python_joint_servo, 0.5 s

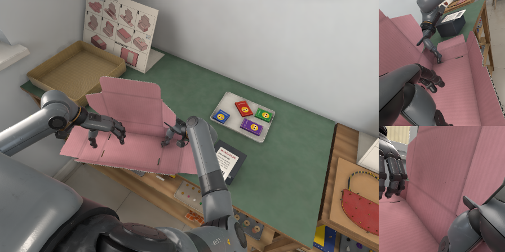R joints 22 29 -35 86 93 -50 -37, 518 -5 32, -22 54 -81, 56 75 35, 76, tips 17 -1 121, 28 92 125, 6 93 124, -17 92 121. L joints -13 33 -23 133 40 -70 -12, 381 126 67, -10 -8 -99, -66 75 1, 79, tips 16 1 124, 28 -94 125, 6 -95 125, -17 -95 121. Torso joints 737. Base. Camera 91 -268 773, 56 18 -81, 39 -92 7
right.servo_j([0.382, 0.514, -0.607, 1.509, 1.630, -0.875, -0.643])
right.gripper.move(0.076)
right.move_thumb(0.017, -0.001, 0.121)
right.move_index(0.028, 0.092, 0.125)
right.move_middle(0.006, 0.093, 0.124)
right.move_ring(-0.017, 0.092, 0.121)
left.servo_j([-0.233, 0.582, -0.403, 2.322, 0.698, -1.224, -0.202])
left.gripper.move(0.079)
left.move_thumb(0.016, 0.001, 0.124)
left.move_index(0.028, -0.094, 0.125)
left.move_middle(0.006, -0.095, 0.125)
left.move_ring(-0.017, -0.095, 0.121)
torso.move(0.737)
base.move(0.000, 0.000, 0.000)

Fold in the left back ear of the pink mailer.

right.servo_j([0.373, 0.502, -0.606, 1.487, 1.633, -0.866, -0.690])
right.gripper.move(0.085)
right.move_thumb(0.006, -0.008, 0.118)
right.move_middle(0.006, 0.092, 0.125)
right.move_ring(-0.017, 0.093, 0.121)
left.servo_j([-0.300, 0.425, -0.552, 2.232, 0.174, -1.101, 0.069])
left.gripper.move(0.078)
left.move_thumb(0.016, 0.000, 0.124)
left.move_index(0.028, -0.094, 0.124)
left.move_middle(0.006, -0.094, 0.125)
